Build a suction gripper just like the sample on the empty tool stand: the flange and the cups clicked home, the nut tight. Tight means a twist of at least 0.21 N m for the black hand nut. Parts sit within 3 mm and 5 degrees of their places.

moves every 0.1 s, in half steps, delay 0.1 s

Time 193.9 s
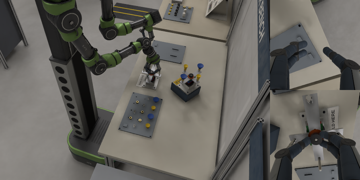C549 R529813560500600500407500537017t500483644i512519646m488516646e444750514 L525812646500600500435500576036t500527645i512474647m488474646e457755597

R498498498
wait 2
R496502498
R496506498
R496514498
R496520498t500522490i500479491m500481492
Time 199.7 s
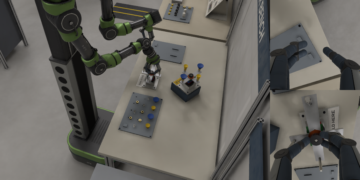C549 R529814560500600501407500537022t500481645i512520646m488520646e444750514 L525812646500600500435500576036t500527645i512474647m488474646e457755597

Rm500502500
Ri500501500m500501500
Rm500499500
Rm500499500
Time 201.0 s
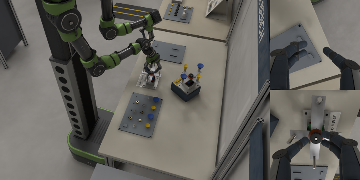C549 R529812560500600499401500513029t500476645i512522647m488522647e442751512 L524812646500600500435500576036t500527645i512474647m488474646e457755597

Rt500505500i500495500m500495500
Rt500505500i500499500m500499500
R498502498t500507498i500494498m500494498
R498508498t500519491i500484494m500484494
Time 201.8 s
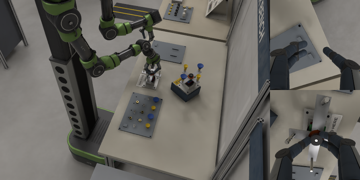C549 R529814560499600499400499507017t500484644i512518646m488518646e442751512 L524812646500600500435500576036t500527645i512474647m488474646e457755597

R496510498500552498500t500529483
R496510498500554500500i500475489
hold
R498508500500506498500
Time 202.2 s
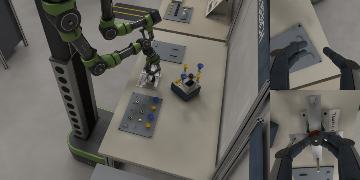C549 R529814560499600500405499532017t500483644i512516646m488518646e444750514 L524812646500600501435500576036t500527645i512474647m488474646e457755597

R498506502498486498500t500516493i500488495m500485495
R498502502498482498500t500501500i500501500m500499500
R498500502t500499500i500502500m500501500
R498494500t500498500i500503500m500503500
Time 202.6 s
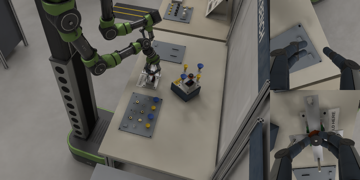C549 R529814560500600500405500531018t500482644i512516646m488518646e444750514 L524812646500600501435500576036t500527645i512474647m488474646e457755597

R498494500t500497500i500503500m500503500
R498494500
Ri500501500
hold
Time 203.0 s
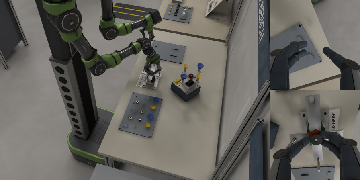C549 R529813560500600499405500530026t500479645i512521646m488522646e444751514 L525812646500600500435500576036t500527645i512474647m488474646e457755597

hold
hold
R498494498502494500500m500499500
R498488500502490500500t500499500i500501500m500500501
R498488498502486500500
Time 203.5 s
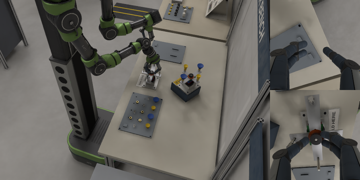C549 R529813560500600500405500530026t500478645i512521646m488522646e444751514 L525812646500600500435500576036t500527645i512474647m488474646e457755597

R498494498500484500500
R498504498500484500500t500499501
R498510500500484500500t500502501i500497501m500495500
R496510500500488500500t500504501i500496501
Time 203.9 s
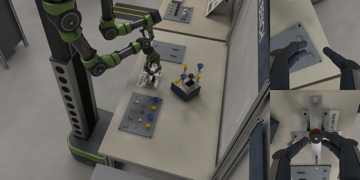C549 R529812560500600500402500522028t500477645i512522646m488522647e443751513 L525812646500600500435500576036t500527645i512474647m488474646e457755597

Rt500505500i500496500m500494500
Rt500505500i500499500m500499500
R498500498t500501499i500498499m500498499
R498506498t500513495i500489496m500489496
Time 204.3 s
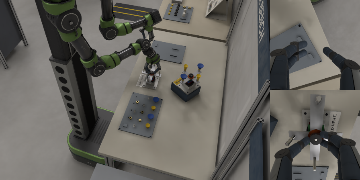C549 R529813560500600500401500517021t500481646i512519647m488519647e442751512 L525812646500600500435500576036t500527645i512474647m488474646e457755597

R498510498500502500500t500525487i500479491m500479491
R498510498500516500500t500532481i500473487m500473487
R498508498500532500500t500531482i500474488
R498508498500546500500t500530483i500474489m500474488
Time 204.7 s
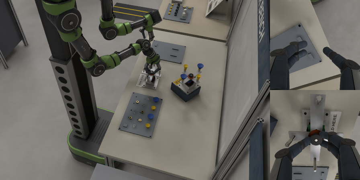C549 R529814560500600500402500518017t500484644i512518646m488517646e443751513 L524812646500600500435500576036t500527645i512474647m488474646e457755597

R496508498500552498500
R496508498500554498500
R496508498498548498500
R496506498498522500500
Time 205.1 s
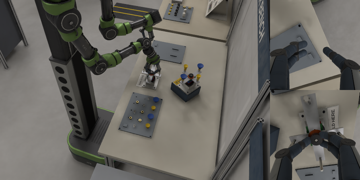C549 R529814560500600501409499542016t500484644i512517645m488517645e445750515 L524812646500600500435500576036t500527645i512474647m488474646e457755597

R496506498498492500500t500523489i500481493m500480493
R496504498500482500500t500508497i500493498m500493498
R496500498t500499500i500501500m500501500
R496496498t500498500i500502500m500502500
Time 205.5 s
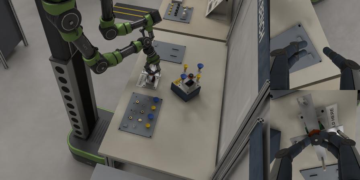C549 R529814560499600500411499545017t500483644i512518646m488517646e446750516 L525812646500600500435500576036t500527645i512474647m488474646e457755597

R496492498t500497500i500503500m500503500
Rm500503500
hold
hold
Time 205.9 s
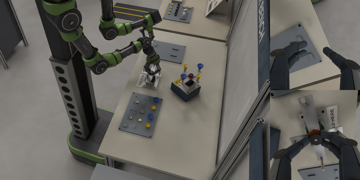C549 R529813560500600500410499544024t500480644i512521646m488521646e445750515 L525812646500600500435500576036t500527645i512474647m488474646e457755597

Rt500499500m500501500
Rt500498501i500501501
Rt500497501i500502501m500502501
R498496500500492500500t500498501i500501501m500501501
R500490500500478498500
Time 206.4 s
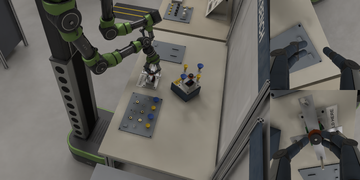C549 R529813560500600500410500544028t500477645i512522647m488522646e445750515 L525812646500600500435500576036t500527645i512474647m488474646e457755597

R500490500500466498500
R498492500500460498500
R498500498500460500500
R498508500500460500500
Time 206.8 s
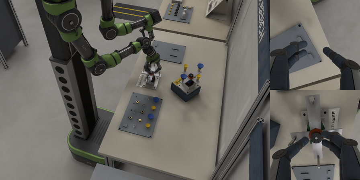C549 R529812560500600500404500527029t500477645i512523647m488523647e444751514 L525812646500600500435500576036t500527645i512474647m488474646e457755597

R498510500500466500500t500505500i500494500m500494500
R498508500500476500500
Rt500505500i500494500m500494500
R498500498t500505500i500500499m500499499
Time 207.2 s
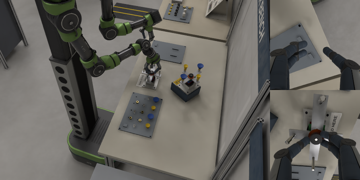C549 R529813561500600500400500509022t500481646i512520648m488519647e442751512 L525812646500600500435500576036t500527645i512474647m488474646e457755597

R498502498t500506498i500493498m500494498
R498508498t500518492i500483494m500484494
R498510498500510500500t500529484i500473489m500475489
R498510498500526500500t500530482i500471487m500473488
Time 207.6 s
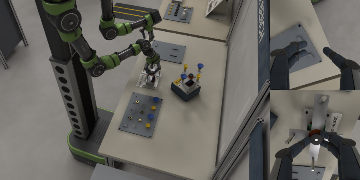C549 R530814561500600500400500509018t500483645i512520647m488518646e442751512 L525812646500600500435500576036t500527645i512474647m488474646e457755597

R496510498500540498500
R496508498500548498500
R496508498500552498500
R498508498500554500500i500474489
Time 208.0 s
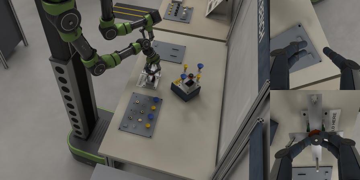C549 R529814560500600500405500532017t500484644i512517646m488517646e444750514 L524812646500600501435500576036t500527645i512474647m488474646e457755597

R498508498500536498500
R498508500500506498500
R498506500500484498500t500516493i500487495m500485495
R498502500t500501500i500499500m500499500
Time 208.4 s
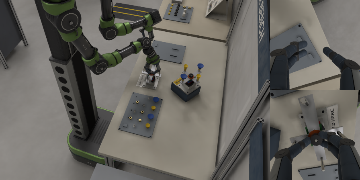C549 R529814560500600500409500542017t500483644i512517646m488517646e445750515 L524812646500600500435500576036t500527645i512474647m488474646e457755597

R498498500t500499500i500501500m500501500
R498494500t500498500i500503500m500503500
R498492500t500497500i500503500m500503500
hold
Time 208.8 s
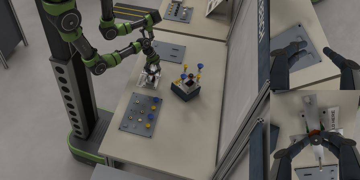C549 R529814560500600500407500537023t500481644i512520646m488520646e444750514 L525812646500600500435500576036t500527645i512474647m488474646e457755597

R498494500500500500500t500499500
hold
hold
hold
R498496498500488500500t500501500i500499500m500499500
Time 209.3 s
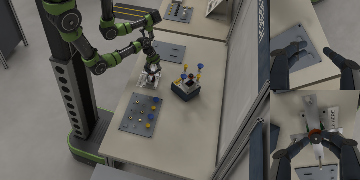C549 R529813560500600500407500537026t500479644i512521646m488522646e444750514 L525812646500600500435500576036t500527645i512474647m488474646e457755597

R498492498498474500500
R496492498498464498500
R496494498500460498500
R496504498500458498500
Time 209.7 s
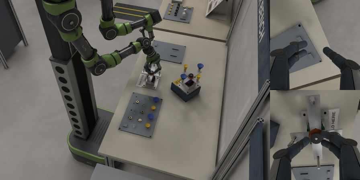C549 R529812560500600499403500524024t500480644i512521646m488521646e443751513 L525812646500600500435500576036t500527645i512474647m488474646e457755597

R498510500502460500500t500501501i500497500m500497500
R498510500500470500500t500502501i500496500m500496500
R498506500t500503501i500496500m500499500
Rt500505498i500496499m500496499
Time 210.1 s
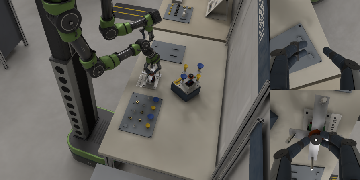C549 R529813560500600500400500505023t500480645i512520646m488520646e441752511 L524812646500600500435500576036t500527645i512474647m488474646e457755597

R498502498t500517492i500486495m500486495
R498506498t500528484i500477489m500477490
R498510498500504500500t500529483i500475488m500475489
R496510498500518500500t500529484i500474489m500475489
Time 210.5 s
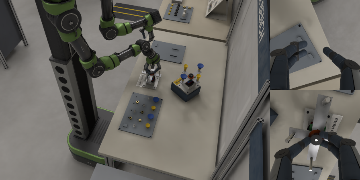C549 R530814560500600500400500502017t500484643i512518646m488518646e441752511 L525812646500600500435500576036t500527645i512474647m488474646e457755597

R496508498500532500500t500528485
R496508498500544500500
R496508498500550500500i500475489
R496508500500554498500
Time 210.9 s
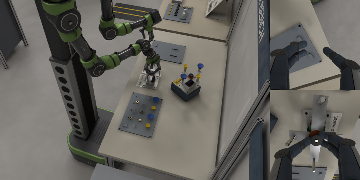C549 R529814560500600500401500515016t500484643i512517645m488518645e443751512 L524812646500600501435500576036t500527645i512474647m488474646e457755597

R498508500500550498500i500477490m500474489
R498508502500522498500
R498506504500492498500t500522489i500484493m500479492
R498504504500480500500t500508497i500494498m500492498
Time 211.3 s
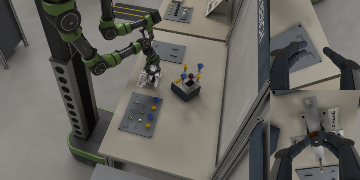C549 R529814559500600500408500538016t500484643i512515645m488519645e444750514 L524812646500600501435500576036t500527645i512474647m488474646e457755597

R498500504t500499500i500501500m500501500
R500496502t500498500i500502500m500502500
R500492502t500498500i500502500m500503500
R498492502500500498500i500501500
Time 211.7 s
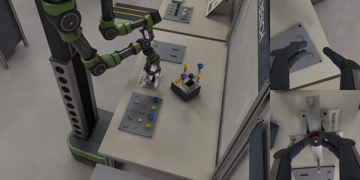C549 R529814560499600500405499530021t500481644i512517645m488520645e444751514 L524812646500600501435500576036t500527645i512474647m488474646e457755597

hold
Rm500499500
hold
Ri500498499
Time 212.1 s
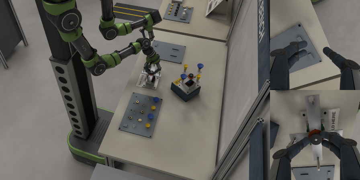C549 R529813560500600500405500530024t500480644i512520646m488522645e443751513 L525812646500600500435500576036t500527645i512474647m488474646e457755597

hold
R498496500500498500500t500501500i500497499m500499500
R500492500500494500500i500497499
R500490500500488500500
R500492498500486500500t500502499i500496499
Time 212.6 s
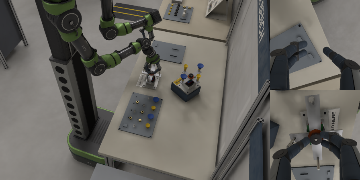C549 R529813560500600500404500529023t500480644i512519645m488521645e443751513 L525812646500600500435500576036t500527645i512474647m488474646e457755597

R498498498500484500500t500501500
R498506500500484500500
R498510500500486500500t500500502i500502501m500498501
R498508498500490500500t500496502i500503501
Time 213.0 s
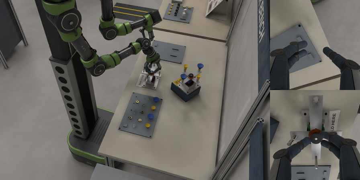C549 R529813560500600500402500520021t500481644i512519645m488520645e443751513 L524812646500600500435500576036t500527645i512474647m488474646e457755597

R498506498m500497501
Rt500504498i500496499m500497499
R498504498t500519492i500486495m500487495
R498508498t500530485i500477491m500478490
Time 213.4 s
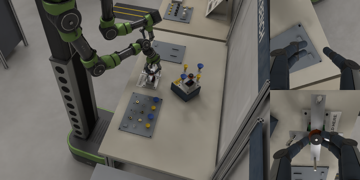C549 R529814560500600500401500517024t500479645i512521646m488519647e443751512 L525812646500600500435500576036t500527645i512474647m488474646e457755597

R498510498500510498500t500527486i500477491m500478491
R498508498500524500500t500520491i500482494m500482494
R496508498500540500500t500521490i500480493m500481493
R496508498498548500500t500524488i500478491m500479491
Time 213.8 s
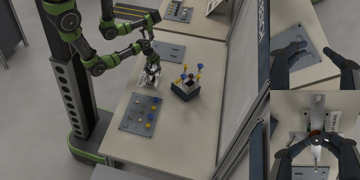C549 R530814560500600500403500523017t500484643i512518645m488518645e444751514 L524812646500600500435500576036t500527645i512474647m488474646e457755597

R496508498498552500500t500527485i500476490m500476489
R496508498498554500500i500477490
R498508500500536498500i500478491
R498506500500504498500
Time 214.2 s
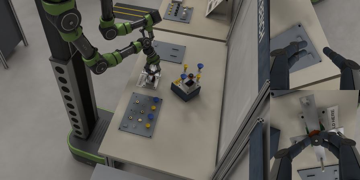C549 R529814560499600500411499545017t500484643i512517645m488518645e446749516 L524812646500600500435500576036t500527645i512474647m488474646e457755597

R496504500500484498500t500514494i500488496m500487496
R496502500500482500500t500499500i500499500m500500501
R496498500t500498500i500501500m500502500
R498494498t500498500i500502500m500503500
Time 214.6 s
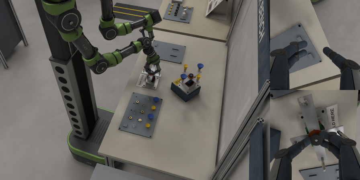C549 R529814560500600500410500544018t500483643i512518645m488518645e446750516 L524812646500600500435500576036t500527645i512474647m488474646e457755597

R498492498
hold
hold
hold
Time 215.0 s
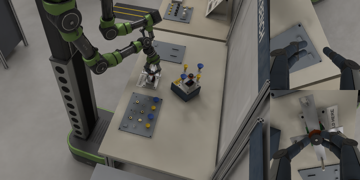C549 R529813560499600500410500543023t500481643i512521645m488521645e445750515 L525812646500600500435500576036t500527645i512474647m488474646e457755597

hold
R498498500
R498494500t500496500i500504500m500504500 L498496502
R496474496500504498500t500493501i500506501m500505501 L502484514500494500500
R494450488500510498500t500493502i500506501 L509472534500488500500
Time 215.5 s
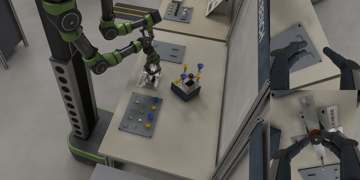C549 R529813560500600500410500544027t500479643i512522645m488523645e445750515 L525812646500600500435500576036t500527645i512474647m488474646e457755597

R485428464500516500500t500495502m500503501 L518468565500480500500
R478420437500522500500t500497501 L527474593500476500500
R467434405500524500500 L531484609500474500500
R459456381498526500500t500504500i500496500m500496500 L531494611500474500500
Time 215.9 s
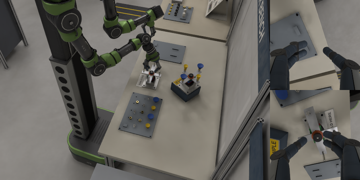C549 R527802554500600500414500551037t500473645i512527646m488526646e443751513 L528808657500600500427500569036t500527645i512474647m488474646e464755600

R452482367498528502500 L527504597502476500500
R450500361498528502500i500496500m500496500 L522512579502480500500
R450516361500528500500t500504500i500496500m500496500 L513520550502486500500
R452526363500528500500t500503500i500498500m500498500 L505522528
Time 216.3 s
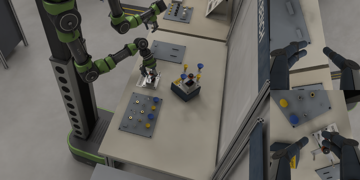C549 R521799534500600500423500564029t500477645i512523646m488523646e434754504 L533809672499600500419500559036t500527645i512474647m488474646e476753610

R452532365498528500500t500513495i500490497m500490497 L502518512
R454536365498528500500t500503499i500498499m500497499
R454540367498528500500t500511497i500491498m500491498
R454544369498528500500t500494503i500503502m500503502
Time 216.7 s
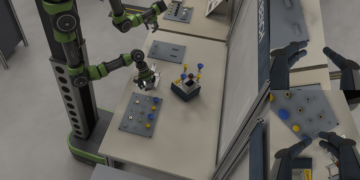C549 R513804512500600500434500575015t500485643i512517645m488516645e422755497 L533812675499600500418499557036t500527645i512474647m488474646e479752612

R454548371498526500500
R454552371498526500500
R453556373498526500500
R455556377498526498500t500499500
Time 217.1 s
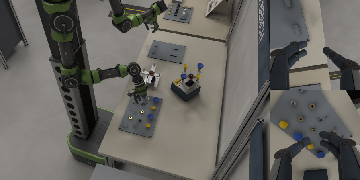C549 R506812491500600500446500584022t500480646i512519647m488519647e412755495 L534812675500600500418499557036t500527645i512474647m488474646e479752612

R461556389498524498500
R465554403498522498500
R472548425498518500500
R479542445498514500500
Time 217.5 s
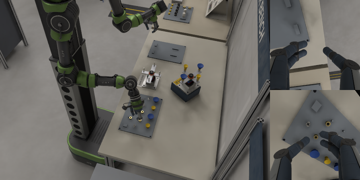C549 R500821473500600500457500590023t500479645i512519647m488519647e408754497 L534812675500600500418499557036t500527645i512474647m488474646e479752612

R487534466
R492526482
hold
hold
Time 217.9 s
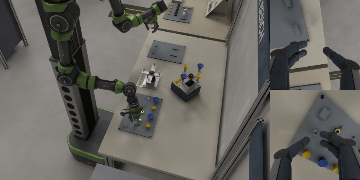C549 R498827468500600500462500592023t500479645i512519647m488519647e408754498 L534812675499600500418499557036t500527645i512474647m488474646e479752612

hold
hold
R498506498500492500500
R500514496502484500500
R500522496502484500500
